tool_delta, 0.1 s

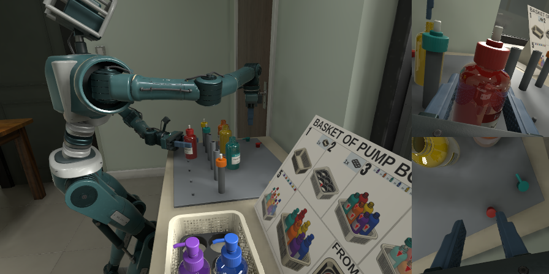R 181 283 976, -1 100 0, 14 0 99, 40. L -70 346 901, 91 0 -42, -42 0 -91, 53. Base. Camera 1241, -1 34 94, 100 4 0

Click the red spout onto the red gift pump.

R488505505500499483500 L500500500500500500490
